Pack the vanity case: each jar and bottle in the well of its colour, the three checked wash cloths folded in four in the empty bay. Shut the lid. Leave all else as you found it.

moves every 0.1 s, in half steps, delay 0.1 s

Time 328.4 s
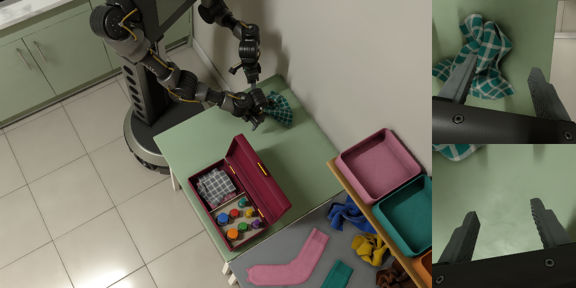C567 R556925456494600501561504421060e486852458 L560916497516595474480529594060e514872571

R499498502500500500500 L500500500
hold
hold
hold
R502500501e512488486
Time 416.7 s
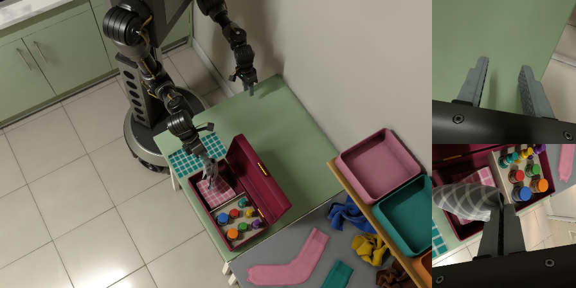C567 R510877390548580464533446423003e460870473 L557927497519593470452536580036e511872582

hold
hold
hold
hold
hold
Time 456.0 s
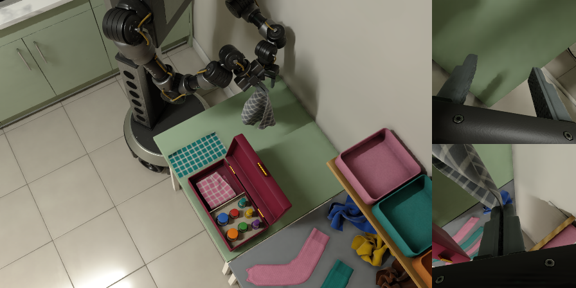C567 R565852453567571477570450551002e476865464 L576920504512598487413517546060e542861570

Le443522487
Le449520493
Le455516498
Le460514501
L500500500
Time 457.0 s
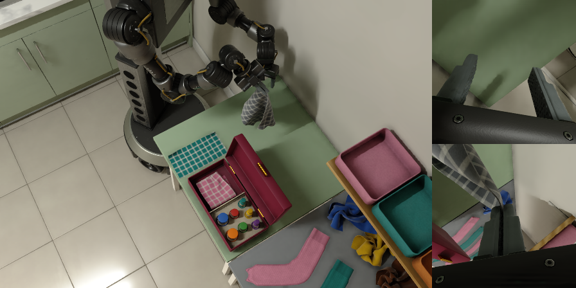C567 R565852453567571477570450551002e476865464 L576920505513598488413517546060e525867567

R518500495509508501500
R528500495515514503500
R536502493520518502500
R543500491523522502500
R546500490526522498500
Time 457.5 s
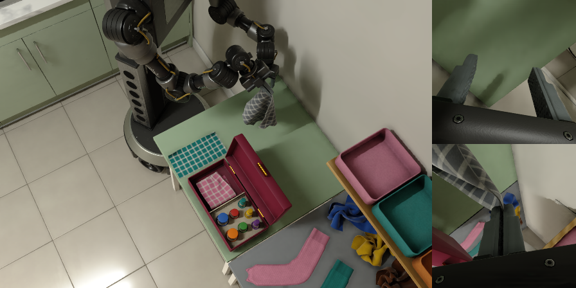C567 R570852452564574479574447541002e482862464 L576920505513598488413517546060e525867567

R548500490525524495500
R548500490523522494500
R550498488525522493500
R548498490524520490500
R546498490521520490500
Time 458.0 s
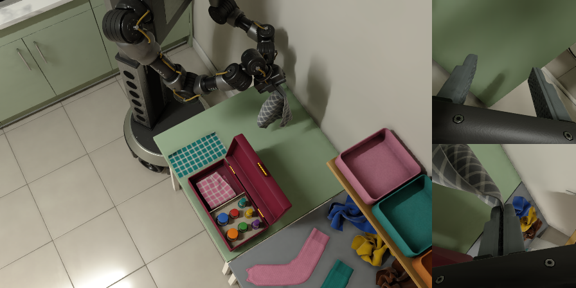C567 R582853450562576482578439513002e490857460 L576920505513598488413517546060e525867567

R540498491517518490500
R532498493513514492500
R522498496509508494500
R514500497506504495500
hold
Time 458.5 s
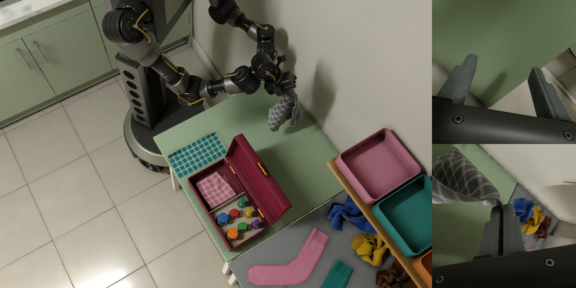C567 R593853447565574485574433491002e494854453 L576920504513598488413517546060e525867567

R500498500501502498500
hold
R500500500
hold
hold
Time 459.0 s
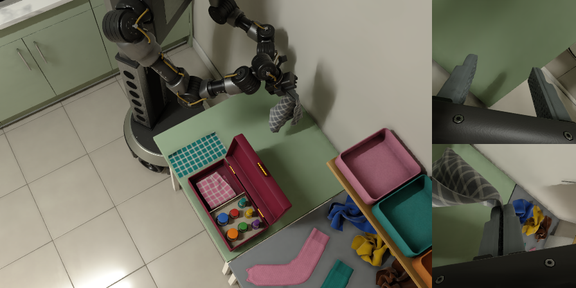C567 R594852447567573485572432488002e494854453 L576920505513598488413517546060e525867567

hold
hold
hold
hold
hold
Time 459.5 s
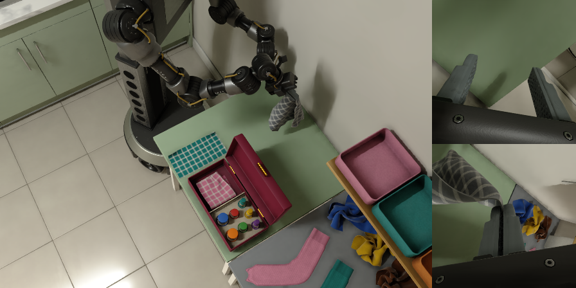C567 R594852447567573485572432489002e494854453 L576920505513598488413517546060e525867567

hold
hold
hold
hold
hold
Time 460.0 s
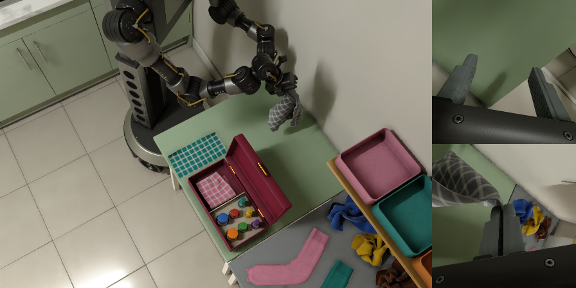C567 R594852447567573485572432489002e494854453 L576920505513598488413517546060e525867567

hold
hold
hold
hold
hold
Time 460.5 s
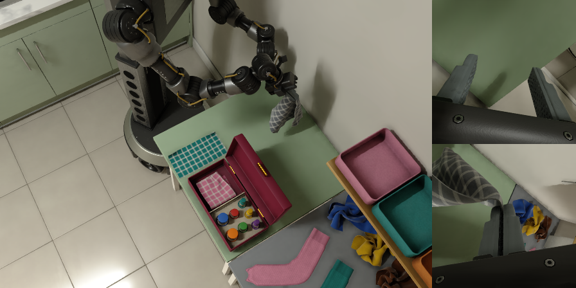C567 R594852447567573485572432489002e494854453 L576920505513598488413517546060e525867567

hold
hold
hold
hold
hold
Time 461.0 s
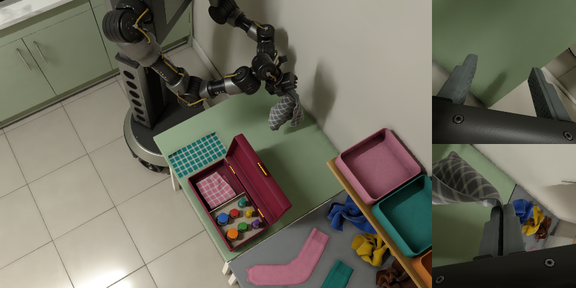C567 R594852447567573485572432489002e494854453 L576920505513598488413517546060e525867567

hold
hold
hold
hold
hold
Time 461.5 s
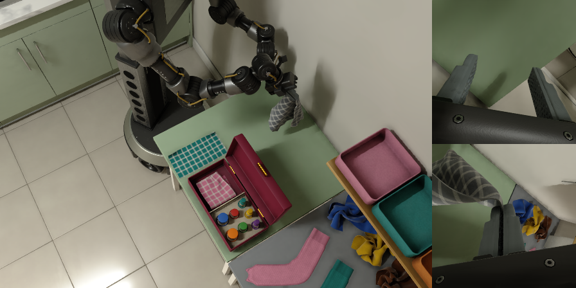C567 R594852447567573485572432489002e494854453 L576920505513598488413517546060e525867567

hold
hold
hold
hold
hold
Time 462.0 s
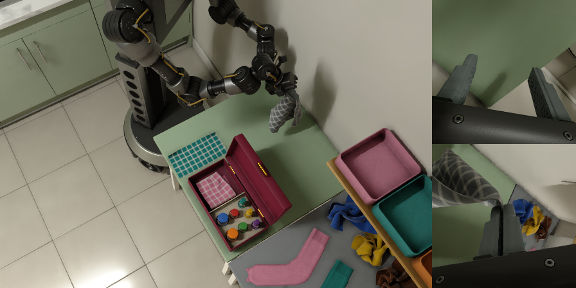C567 R594852447567573485572432489002e494854453 L576920505513598488413517546060e525867567

hold
hold
hold
hold
hold
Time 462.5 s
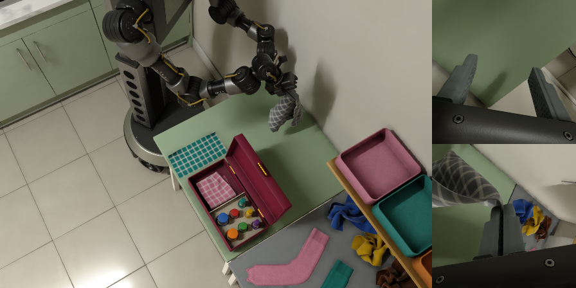C567 R594852447567573485572432489002e494854453 L576920505513598488413517546060e525867567

hold
hold
hold
hold
hold
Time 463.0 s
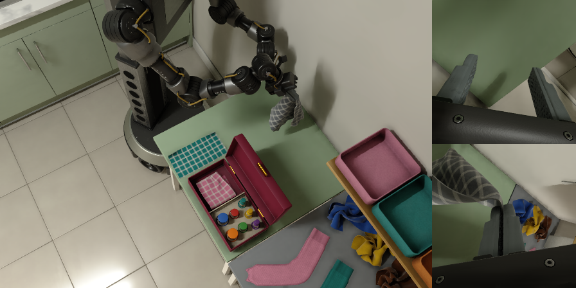C567 R594852447567573485572432489002e494854453 L576920505513598488413517546060e525867567

hold
hold
hold
hold
hold
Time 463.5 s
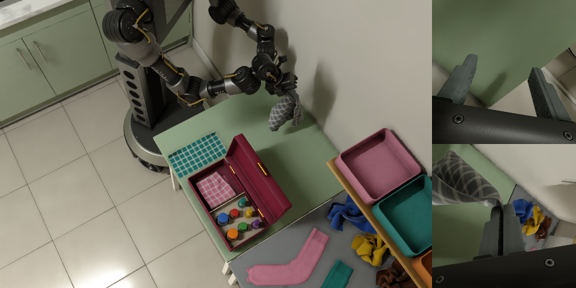C567 R594852447567573485572432489002e494854453 L576920505513598488413517546060e525867567

hold
hold
hold
hold
hold
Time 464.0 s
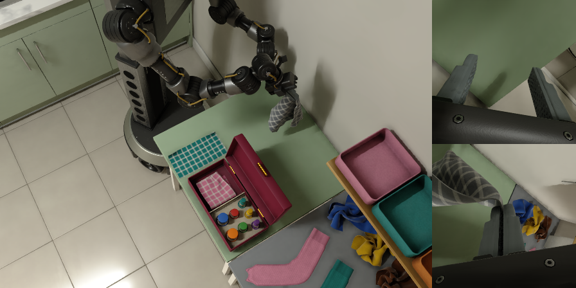C567 R594852447567573485572432489002e494854453 L576920505513598488413517546060e525867567

hold
hold
hold
hold
hold
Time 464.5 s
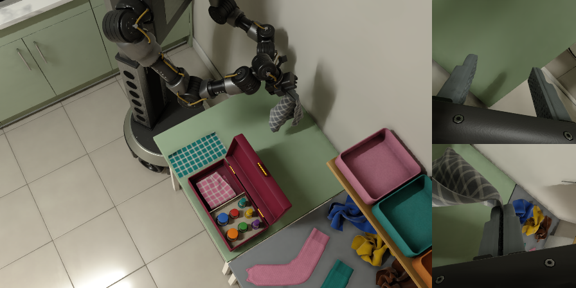C567 R594852447567573485572432489002e494854453 L576920505513598488413517546060e525867567

hold
R498500503
R498500506
R496502512502500501500
R493502517502498501500
R490504525503498499500
R491504528503498499500
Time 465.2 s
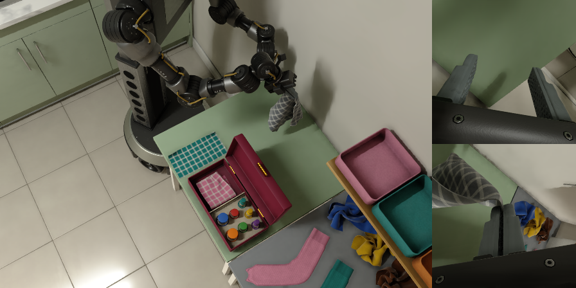C567 R593853450566574486573432489002e493854454 L576920505513598488413517546060e525867567

R488504531503498499500
R488506531503498499500
R488506531503498499500
R488506531503496499500
R487506530
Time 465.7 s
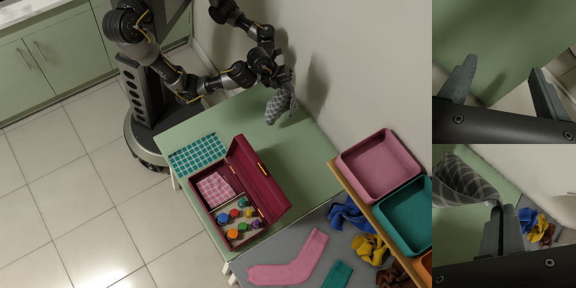C567 R590854458567573489573432488002e491856457 L576920505513598488413517546060e525867567

R485506526503498499500
R479508517
R473514508502500501500
R465516495501500503500
R459520486
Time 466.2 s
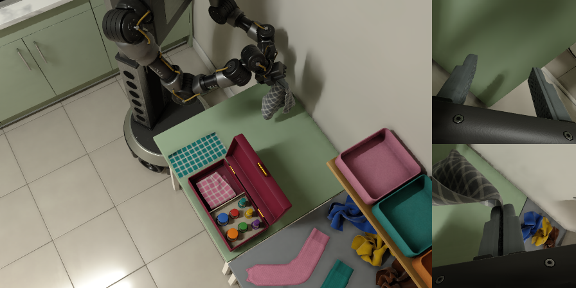C567 R585857462567574491573432489002e487859460 L576920505513598488413517546060e525867567

R455522481499502504500
R453522477
R454522475498502503500
R453524477498502503500
R453526477497502505500
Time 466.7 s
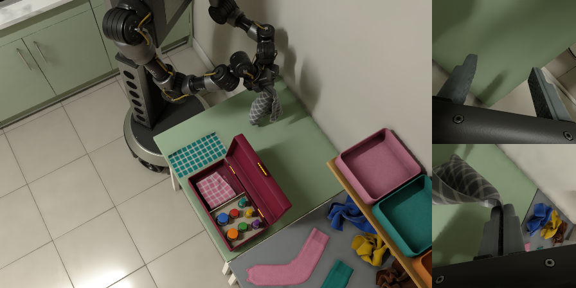C567 R573862457565576490575434488002e477865465 L576920505513598488413517546060e525867567

R456526476
R457530475499502504500
R458532476498504506500
R460536477
R461536475497502505500
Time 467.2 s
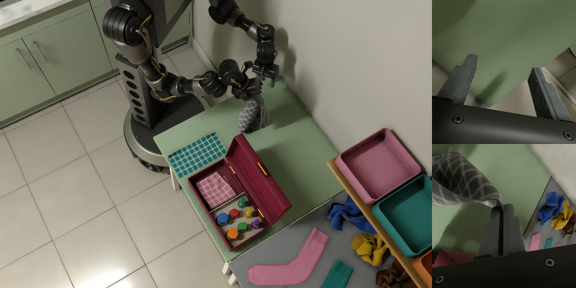C567 R562870451561578487577437488002e466869467 L576920505513598488413517546060e525867567

R461538475498502506500
R463538477498504506500
R463540479497504505500
R464540478497504505500
R463542477499504504500
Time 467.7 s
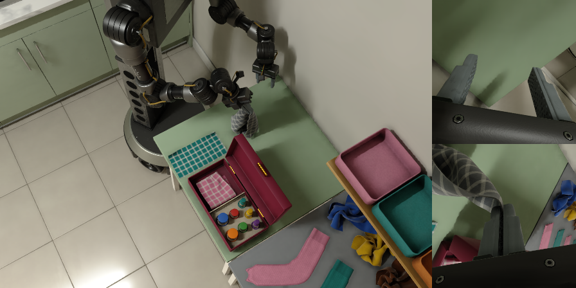C567 R552880445557580483579441488002e455871463 L576920505513598487413517546060e525867567

R466544479499506504500
R468544483499508504500
R469544481499508504500
R470548484499508504500
R470548484499510504500
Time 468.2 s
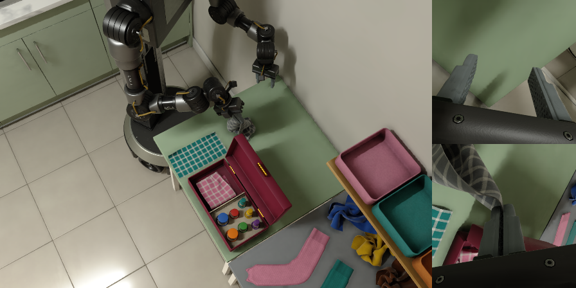C567 R543891440553582480581444483002e443870448 L576920505513598488413517546060e525867567

R471546482499510504500
R471546485501508503500
R475538487501508503500
R478532490501506503500
R487522494501504503500
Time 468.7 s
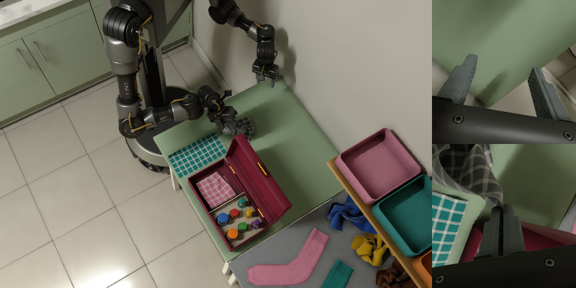C567 R536902436549584475581446476002e437862425 L576920504513598488413517546060e525867567

R492512494
R496506499
hold
hold
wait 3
R499502504499502502500
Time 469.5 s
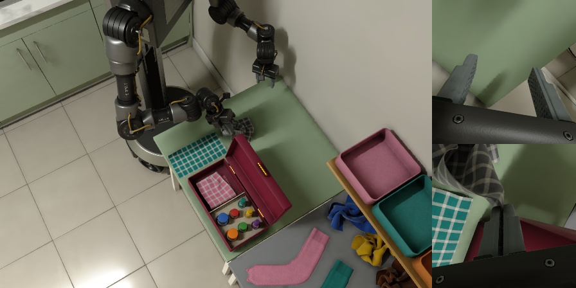C567 R535905435548584475581447476002e436861423 L576920505513598488413517546060e525867567

R497506508
R496512512502502504500
R495518518504502505500
R491526528504504508500
R490528532502506508500
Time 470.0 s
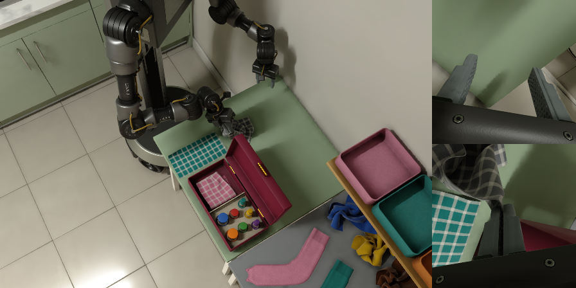C567 R534908438545586475582449474002e437861424 L576920504513598488413517546060e525867567

R489532536503506509500
R489534534505506511500
R487534537508506510500
R487534537506506509500
R485532536506504509500
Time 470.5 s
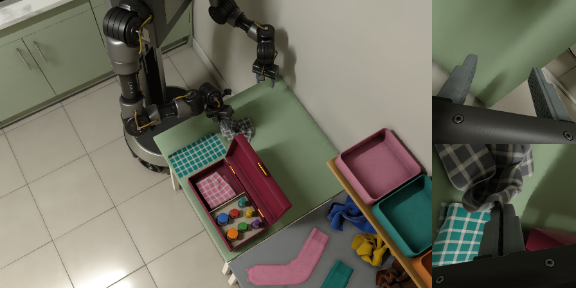C567 R531916447536590476584458467002e440864428 L576920505513598488413517546060e525867567

R486534534505504511500
R486534534506506509500
R486534534506506509500
R486532534508506510500
R486530534506506509500
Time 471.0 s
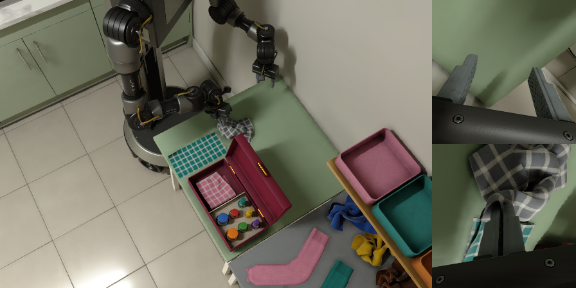C567 R527925456527594480586467461002e441867435 L576920504513598488413517546060e525867567

R487526530507506507500
R490520522504504505500
R493516514504502505500
R496510509
hold
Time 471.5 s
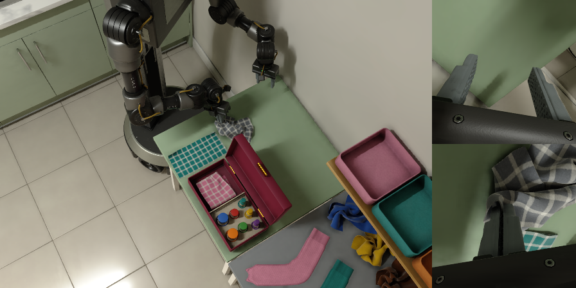C567 R525930462522596482586473457002e442869442 L576920505513598488413517546060e525867567

hold
hold
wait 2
R496500502 L498500499500498500490
R492502504502502501500 L497500498500496500500
R484502509 L495500494499492502500
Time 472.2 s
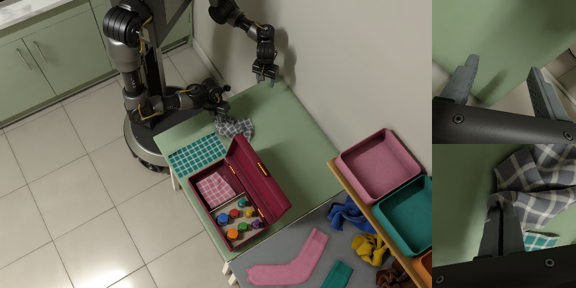C567 R524931462521596483586473457002e441869442 L576920504513598488412517545051e525867567

R479502512501502503500 L493502493501490503500
R474504516501504503500 L491502489499486504500
R473504515502504504514 L489502485499484504500
R473504515502504504506 L487504484499484504500
R476502513501502503509 L488504486501484503500
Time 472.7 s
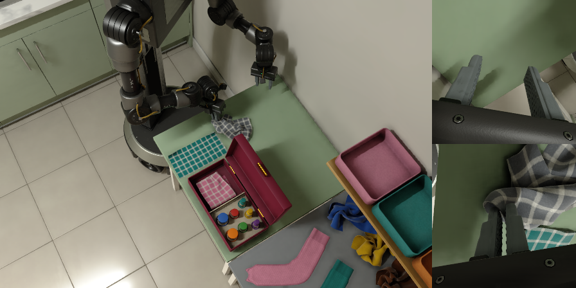C567 R518932466518597484586476454014e439869443 L574921502511599489407514535050e524867565

R484502509 L489502488501484503500
R492500504500502500521 L489502488498486503500
R496496502 L490504486498486503500
R496490499500500500513 L488504486499484504500
R493480495499500502500 L487502484499480504500
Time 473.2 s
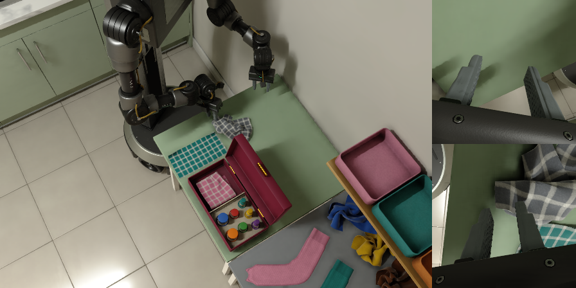C567 R515932467518597483585477453027e437869442 L571922499510599489404512524050e523867564

R491472492499500502508 L484504481499478504500
R490462483 L483506479498476503500
R490458476499500502505 L483504476497476505500
R492458465 L482504477497474505500
R498460454501498503504 L482506477497474505504
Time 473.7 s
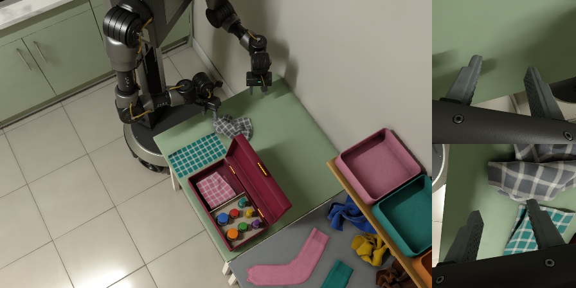C567 R513923463516597483585477453051e432869444 L567923493507599490400508502050e522867561

R504466442501498503500 L482506477497474505500
R507470434501498503500 L483504476497474505500
R507472430501498503500 L483504476497474505500
R507474430501498503505 L483504479497476505500
R509478438499498502500 L485504483495480504500
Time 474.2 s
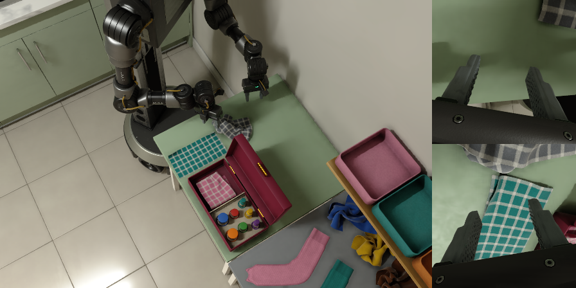C567 R514915447514598485587480454060e429871456 L562924487506599489403503478054e520867558

R508482450499498502500 L489504485496484502500
R505486465 L492502490499488502500
R503492478 L496500492499492502500
hold
R501498496
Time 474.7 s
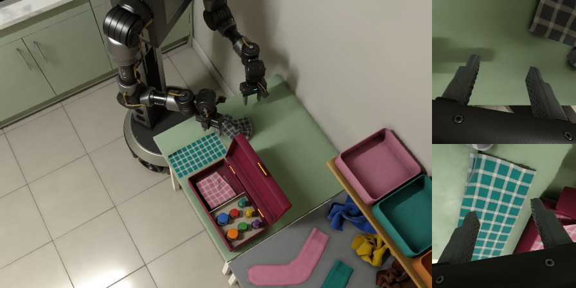C567 R515911437514598485588481455060e433872462 L560925484505599487406500467054e519867557

hold
hold
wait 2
Le509498501
Le516496501
Le522496500
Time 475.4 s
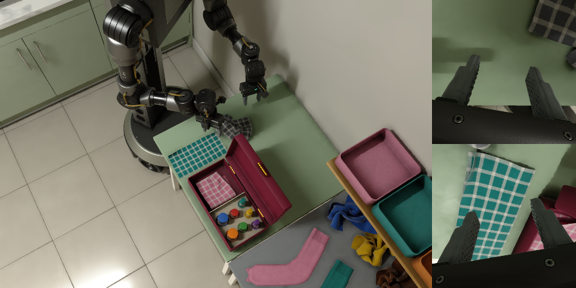C567 R515911437514598485587481455060e433872461 L560925484505599487406500467054e519866557

L500502500
L499502494
L494504488
L490508479501502503500
L487512469e518486478
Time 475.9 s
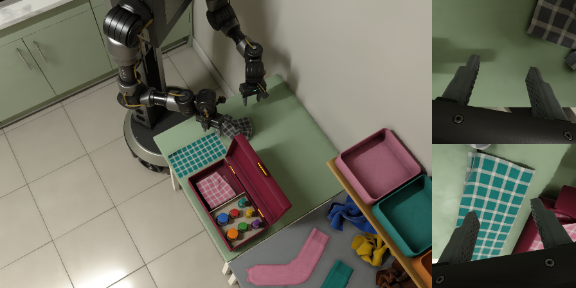C567 R515911437514598485587481455060e433872461 L560925483505599487406500467054e523866556

L484516460501504503500e525480471
L482520456499504504500e522480464
L480520452499504504500e519478459
L480520455499504504500e521476459
L485520463e522474464
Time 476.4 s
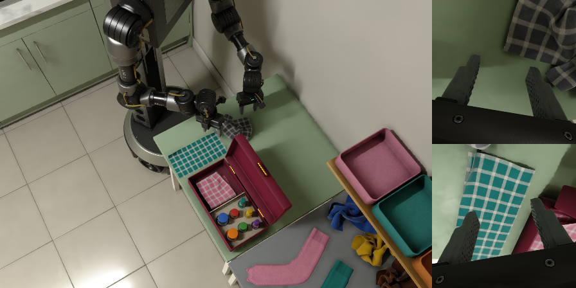C567 R515911437514598485587481455060e433872461 L555930473501599487405497469054e528861548

L489522473499502502500e521476470
L494520484499502502500e516482477
L497520491e511486484
L498520496e506492487
L498520499
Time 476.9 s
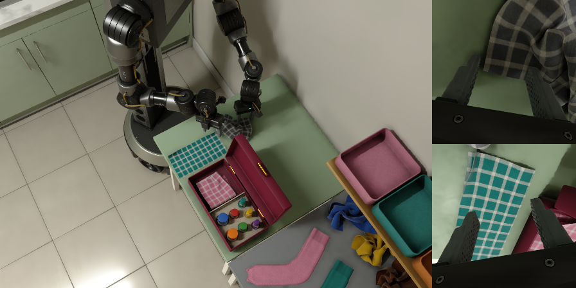C567 R515911437514598485587481455060e433872461 L553936466499599487404496471054e532855541

L499518502
L500512500
L500508500
hold
hold
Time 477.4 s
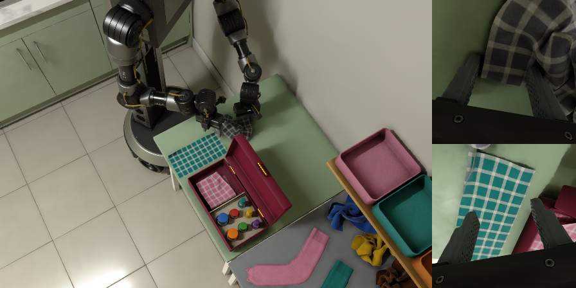C567 R515911437514598485587481455060e433872461 L553939466499599487404496471054e533854539

L502502501500500500495
L502504501
hold
hold
L497504501502500501495
R500500500
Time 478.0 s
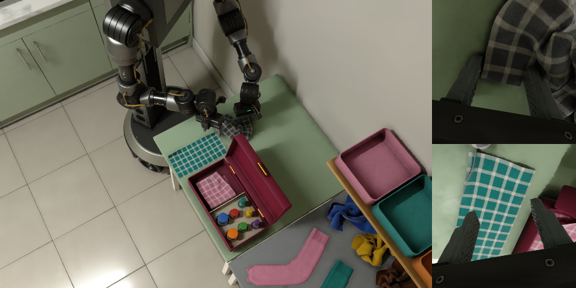C567 R515911437514598485587481455060e433872461 L553940466500599487404496471049e533854539

L497504501499500502500
L497502501499500502494
hold
L498504499499500502497
hold
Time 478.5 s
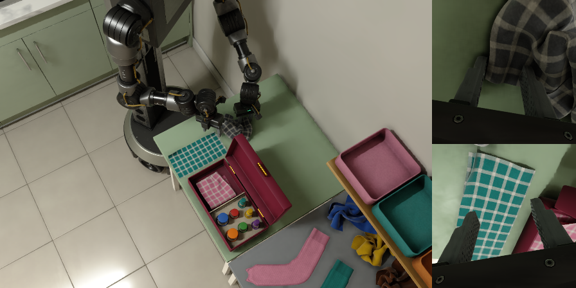C567 R515911437514598485587481455060e433872461 L553940466500599487404496471039e533854539

L500504500500500500500
hold
hold
hold
L500502500499500502497
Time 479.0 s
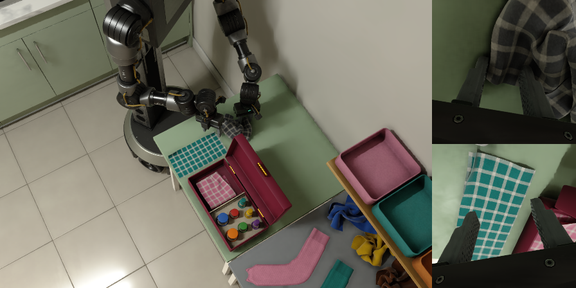C567 R515911437514598485587481455060e433872461 L553940466500599487404496471037e533854539

hold
L500504500500500500500
L500504500500500500497
hold
hold
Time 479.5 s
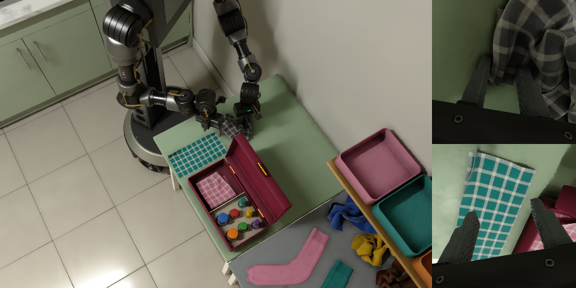C567 R515911437514598485587481455060e433872461 L553940466499599487404496471031e533854539

L500504500500500500497
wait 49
L500504500500500500494
hold
hold
hold
